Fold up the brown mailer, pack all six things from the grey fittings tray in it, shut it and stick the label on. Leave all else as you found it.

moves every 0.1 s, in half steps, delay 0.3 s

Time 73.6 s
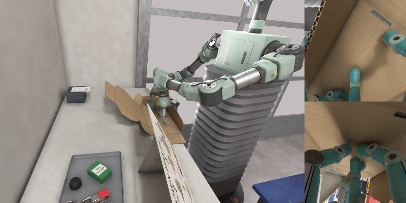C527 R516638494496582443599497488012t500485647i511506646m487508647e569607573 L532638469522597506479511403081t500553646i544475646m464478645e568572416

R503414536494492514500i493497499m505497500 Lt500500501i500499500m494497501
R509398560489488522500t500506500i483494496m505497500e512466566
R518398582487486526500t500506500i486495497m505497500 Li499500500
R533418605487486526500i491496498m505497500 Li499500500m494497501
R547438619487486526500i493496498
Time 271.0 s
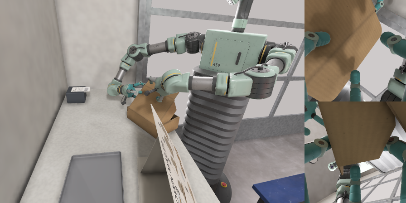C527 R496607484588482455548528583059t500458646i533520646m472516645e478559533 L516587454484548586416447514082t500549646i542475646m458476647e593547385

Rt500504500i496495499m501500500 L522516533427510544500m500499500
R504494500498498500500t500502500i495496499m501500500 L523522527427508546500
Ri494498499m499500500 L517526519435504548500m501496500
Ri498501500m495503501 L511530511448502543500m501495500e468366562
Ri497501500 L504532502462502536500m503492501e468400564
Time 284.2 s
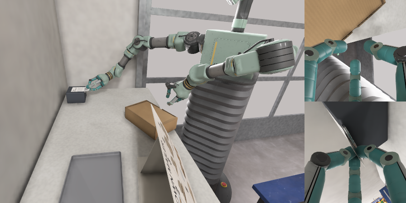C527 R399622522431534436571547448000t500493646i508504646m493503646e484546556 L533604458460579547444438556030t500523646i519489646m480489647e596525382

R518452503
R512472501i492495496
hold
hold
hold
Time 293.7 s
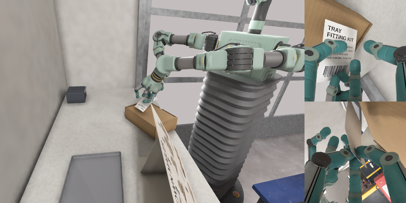C527 R507606469470531410590541484000t500494646i507505646m493503646e518538573 L494601454460586532411471466030t500523646i519489646m480489647e579533401

hold
R503498497
R501500498
R498508499500502500500
R497516501 L504500500500498500500
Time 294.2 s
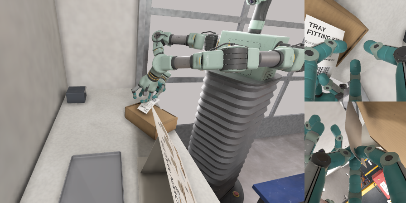C527 R510606468472531409590541486000t500494646i507505646m493503646e516538570 L491601454460587530413475457030t500523646i519489646m480489647e577534405

R499520502503504499500 L506508500500492500500
R502522501506502496500 L510518502500484500500
R504522502510502491500 L512526503500478500500
R507524503514500486500 L512530503499476502500
R509522504518500483500e496490494 L512532503499476502500
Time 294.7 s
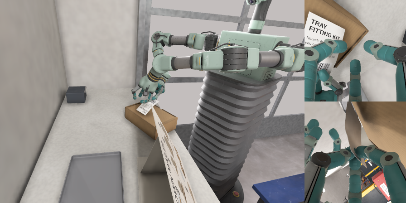C527 R509609468471531410590541485000t500494646i507505646m493503646e516539569 L491602453459587529414475455030t500523646i519489646m480489647e577534406

R509520504518500483500t500504498i494496497m506497497e498494495 L512530503500476500500
Rt500501499i498499499m502499499 L510520502500482500500
R504502500t500499500i501500500m499500500
R503494499t500498500i502501500m498501500
R502490496t500500499i500500499m500501500 L506502500
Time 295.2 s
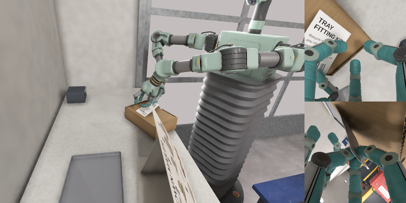C527 R510615469474543413594533489000t500494646i508505647m493504646e515539567 L492609454455587522423475441030t500523646i519489646m480489647e577534406

R502488496t500499500i501501500m499501500 L509524504
R502490496t500493500i506503500m495503500 L512548507
R501492498i507504500 L511556509
Rt500494500i507504500 L508550506e495534517
Ri505503500m498502500 L506530502e497520514
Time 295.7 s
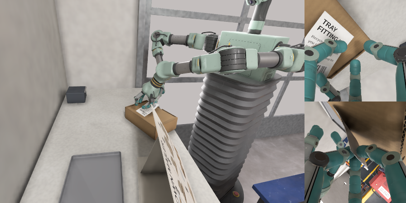C527 R509614469475544414594532489004t500491646i509506646m491505646e515538567 L493612454454587521425475439030t500523646i519489646m480489647e576535406

Rm499501500 Le499512508
Li503499502
Li505498503
R504496502i499500500
R507498503i498499500 Li507497504
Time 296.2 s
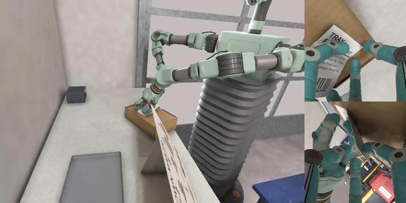C527 R509614468475544414594532489018t500484646i518510647m487508646e515537567 L494619455454587521425475439027t500523646i516490644m480489647e576540408

R508498506 Li508496504
R511500509501498498500i497499499 Li509496504
R513500510500496500500i496499499 Li509495504
R517500511500492500500e512510522 Li510495504
R522498515500486500500i494499498e519510534 Li511495504
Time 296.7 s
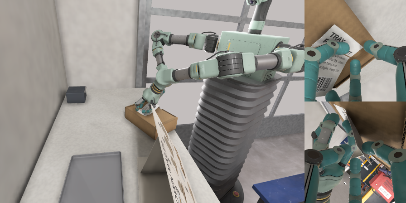C527 R510614469475544414594532489019t500484646i518509647m486508646e515537568 L494619455455587521425475439027t500523646i516491645m480489647e576540408

R524496521500480500500i493500498e527516544 Li512495505
R526494521500474500500i492501497e530512549 Li513495505
R523496522500474500500i493501497e529514544 Li514496505
R520496519500472500500i493501497e526514537
R515498517503476499500i493502497e519508527 Li515496504
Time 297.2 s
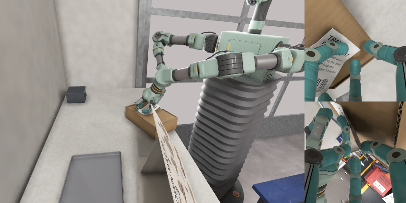C527 R513614471482544412595532497017t500484646i517507648m486508646e518539572 L494619455455587521425475439028t500523646i516489645m480489647e576540409

R510500513e512504518 Li515496504
Li516496504
Ri494503498 Li517496505
Li518496505
hold
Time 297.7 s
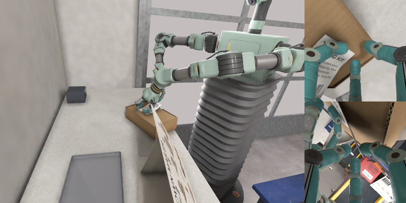C527 R515614474496544410594531512016t500484646i515507646m486508646e523541579 L494619455455587521425475439028t500523646i516489646m480489647e576540409

Ri496502499 Li518496505
R500498494i502499501 L504494495i518495505
R496498490i504498501 L505480493i519495505
R493496486i504498501 L516462481i518494504
R495494487e496506494 L535450467
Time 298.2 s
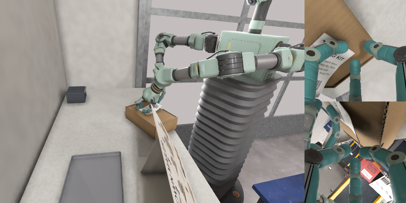C527 R516614475497544411594531512014t500484646i510510645m486508646e523542580 L494619456454587521425475439029t500523646i518490646m480489647e576540409

R495486487 L560454460i507496501
R495482485 L581466460i492502498
R494476482 L597482464i486504497
R491476481 L599494465i487504496
R488478482 L587516473i492502497
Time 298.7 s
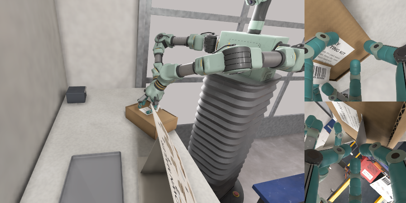C527 R514614473497545411594531512016t500484646i514508646m486508646e522542579 L499612450454587521425475439040t500523646i535484650m480489647e578533402

R489482485 L570538483i496501499
R494488489 L546548493
R498492495 L525546497
L512530498
hold
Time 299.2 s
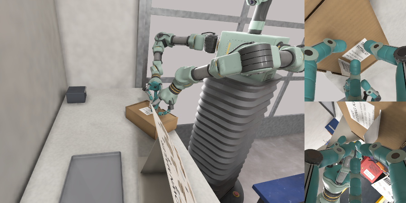C527 R511610469497545411594531512016t500484646i514508646m486508646e521541578 L516614444454586521425475439031t500523646i520488646m480489647e586529388

hold
R505498498 Li502499501
hold
L502500501i504498501
hold
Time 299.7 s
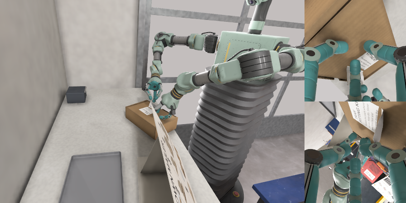C527 R510609469497545411594531512016t500484646i514508646m486508646e521540578 L518619444454587521425475439028t500523646i517490646m480489647e587534387

Li505498502
hold
Ri501501501 Li506497502
R505500498 Li506497503
R505502498
Li506497503
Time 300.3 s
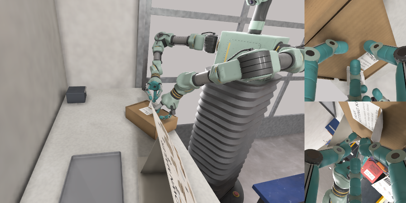C527 R510609469497545411594531512015t500484646i514508646m486508646e521540578 L518619444454587521425475439029t500523646i518490645m480489647e587534387

Li507497503
Li507496503
Ri503501501
Li507496503
L504496500t500499500i501499501m502501500e495494507
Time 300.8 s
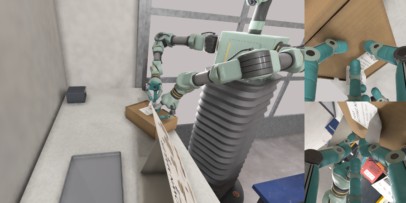C527 R511610469497545411594531512015t500484646i512508646m486508646e521541577 L517619444454587521425475439029t500523646i518490646m480489647e587534387

Ri504501501 L507482499t500494498i493504497m509505496
Ri505501502 L510472502497510507500t500488495i485509492m516509492
L519466508494532526500t500484493i479512488m520512488
L525472517491552542500i485508492m514508492
Ri506501502 L531478526489566554500t500508505i512493507m489493507
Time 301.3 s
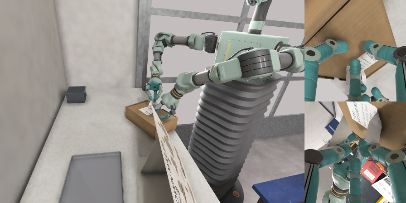C527 R511610469497545411594531512015t500484646i512508646m486508646e521541577 L518619444455587521425475439026t500522646i518490646m482490646e587532387

L530484532490572556500m488492507e551566443
L526490537489572558500i511492506e553586450
L519496538489572558500e553602459
Ri506501501 L515504538487572559500e548600472
L509508532487572559500t500501500e537582485
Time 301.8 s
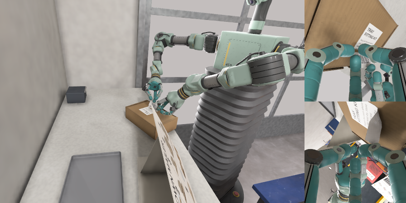C527 R511609469497545411594531512015t500484646i513508647m486508646e521540577 L521613448442574533419451468014t500517645i513493645m487493645e593536379

Ri507501502 L505510526488572560500e516548498
L502508516490562550500e502522505
L503504510495540534500e493506506
hold
L502498501499508508500
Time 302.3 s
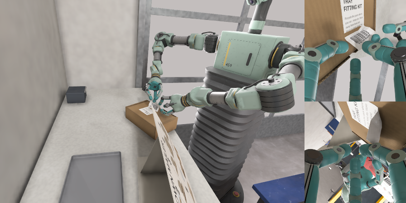C527 R511609469497545411594531512015t500484646i513508646m486508646e521540577 L524614456440554559440421511025t500521647i517490647m482490646e602553373

hold
hold
Ri507501502
hold
L502496501
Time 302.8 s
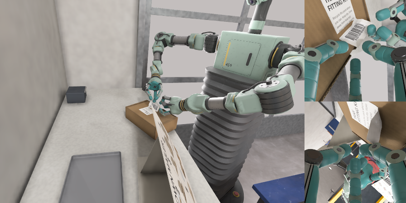C527 R511609469497545411594531512015t500484646i513508646m486508646e521540577 L524615457444547569456413523025t500521647i517490647m482490646e602554373

L496500505
L487504512
Ri507501503 L477510519t500499500m501500500
L473512524
L474510522t500498499i498502499
Ri508501502 L478508517t500495498i493504497m506503498
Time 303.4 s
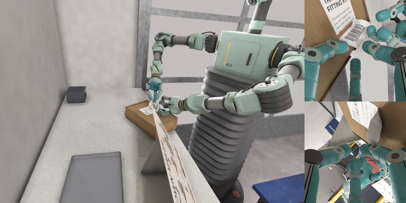C527 R511609469497545411594531512015t500484646i513508646m486508646e521540577 L523615458444547568456413523025t500521647i517490647m482490646e601554374

L485506511t500499500i499501500m501500500
Lt500497499i496502498m504502498
Lt500501501i502499501m499500501
Lt500499499i498501499m502501499
Ri508500502 Lt500500501i501500501m499500501
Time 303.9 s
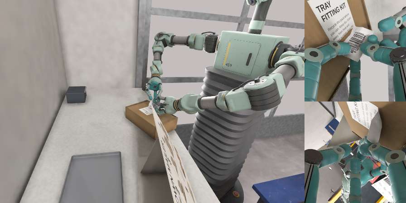C527 R511609469497545411594531512016t500484646i514508647m486508646e521540577 L518617462444547569456413523017t500517646i513492645m486492646e596555380

Lt500497501i498501501m503502501
Lm502501501
Lt500495500i497502500m503502500
Lt500495500i496502500m504502500
Lt500495500i496502500m504502500
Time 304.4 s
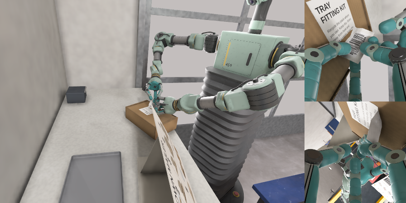C527 R511609469497545411594531512016t500484646i514508647m486508646e521540577 L517618462444547568456413523016t500516646i514492646m486492646e595555380

Lt500495500i496502500m504502500
Lt500495500i496502500m500500499
Lt500495500i495502500m500500499
Li495503500
Lt500498499i497502498m503502499
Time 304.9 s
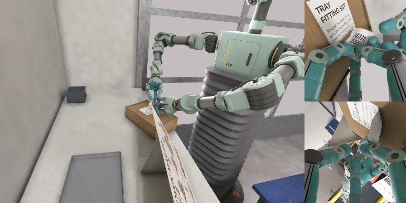C527 R511609469497545411594531512016t500484646i514508647m486508646e521540577 L517618462444547568456413523005t500509647i510495647m490494647e595555380

Lt500497498i495503497m506503498
Ri507501501 Lt500495497i494503496m507504498
hold
Lt500493497i491505495m509505496
Lt500490495i487507492m512507493
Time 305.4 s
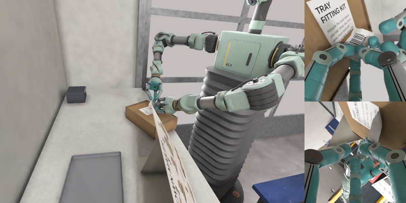C527 R511609469497545411594531512016t500484646i514508647m486508646e521540577 L517618462444547568456413523002t500506647i508496647m490494647e595555380

hold
hold
R504492500i508502503 Lt500492496i489506494m509506495
R504484502 Lt500494497i491505495m508505496
R503476503i507502503
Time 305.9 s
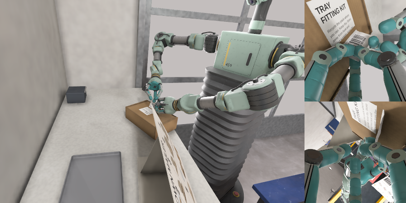C527 R511609469497545411594531512015t500484646i514507646m486508646e521540577 L517618462444547568456413523000t500505647i507496647m492495646e595555380

R503472503
Ri497500499
R506486500i494499498
Ri494499498 Lm508505495
R504496500
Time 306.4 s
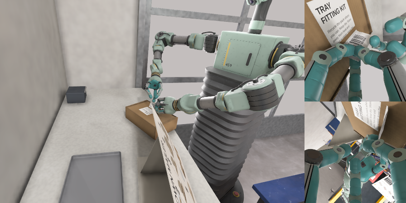C527 R510607470497545411594531512020t500484646i521509649m486508646e522539579 L517618462444547568456413523000t500505647i507496647m492495647e596555380

Ri498499499
hold
hold
R498496499503494503500i499499500m501500500
R492496503506488507500t500503499i495497498m505497498e484468476
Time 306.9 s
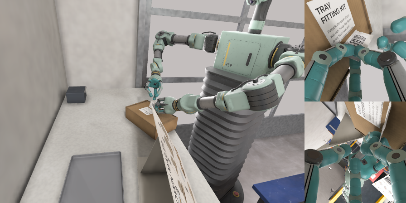C527 R511605470497545411594531512016t500484646i515509647m486508646e522538579 L517618462444547568456413523000t500505647i507496647m492495647e596556380

R487494505508484507500t500502500i497499500m502499500e482464475
R487496510510482506500i498499499m502499499e486470477
R487498510510480506500t500504499i495497498m505497498e487476479
R487498510510480506500t500499500i500500501m499500500e489480485
R487498512512480507500t500502499i497498499m503498499e490484483
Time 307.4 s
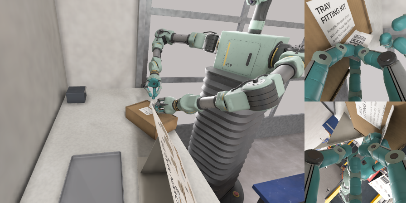C527 R509605470500546411593533517011t500486646i511506646m489506645e521534577 L517618462444547568456413523000t500505647i507496647m492495647e596556380

R485498511512480507500t500500501i501501502m499501502e490488483
R477508514517470511500t500502500i498499499m501499500e480478464
R462522519527450518500t500505498i494497497m505497497
R455542520536434523500t500501500i499499500m501500500e453476405
R459558516542422528500t500502499i496498498m504498498e447492386
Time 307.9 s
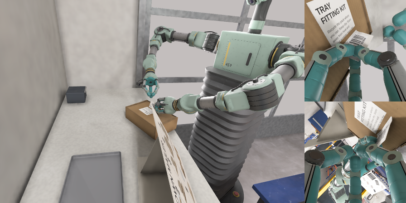C527 R506605473510553416588535532006t500488645i509505645m491505645e519530575 L517618462444547568456413523000t500505647i507496647m492495646e596555380

R474562511538432524500t500498501i501501501m499501501e456510397
R489550506524456516500t500498502i503502502m497502502e472518430
R498532504i503502502m497502502e486526466 Lt500493496i490506494
R503522503t500499501e495524487 Li491505495
R504514502e497518492 Li490506494m509505495
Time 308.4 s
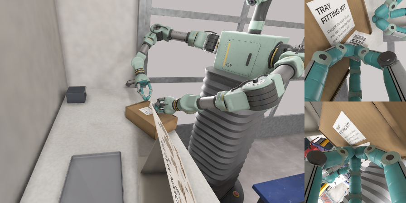C527 R499614476532572439560535572001t500490645i507504645m493504645e511527559 L517618462444547568456413523000t500505647i507496647m492495646e596556380

Re498514495 Li491505495m508504496
Lm508505496
hold
hold
Ri502500500
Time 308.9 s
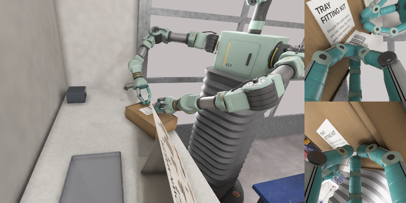C527 R499620477535576445552533579007t500488647i509506647m490506646e510531555 L517618462444547568456413523000t500505647i507496647m492495646e596556380

hold
L504492502
L504488502
Ri503500501 L504484502499500502500
L503482499
L503482499
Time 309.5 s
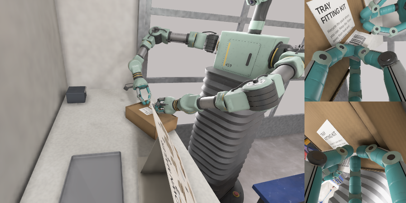C527 R498620477534576445552533579007t500488647i509506646m490506646e510531556 L517617462444547568455413523000t500505647i507496647m492495647e596556380

L501480498499500502500m508505495
Ri504501502 L500482500498500504500
L500482500
L500482500497500503500
L501482498
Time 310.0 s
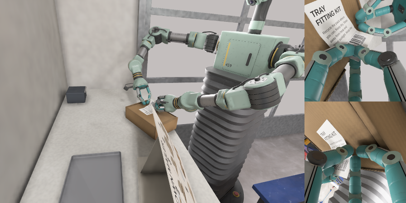C527 R498620477534576445552533579007t500488647i509505646m490506646e510531556 L517614462443546568456413523000t500505647i507496647m492495647e596554379

L500482500497500503500
L500482500
L498482499497502503500i490506494m508506495
Ri504501501 L498482499497502503500t500492496i488507493m509507494
L500482500t500491495i487507492m510508493
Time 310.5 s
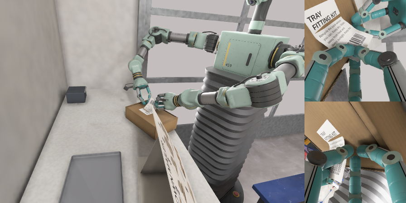C527 R498620477534576445552533579007t500488647i510506647m490506646e510531556 L516611462442547567458413525000t500505646i507496647m492494647e596552379

L500482500498500504500
L501480498498500504500
L501480498498500506500
L502480496
Ri505501502 L501482498498500504500
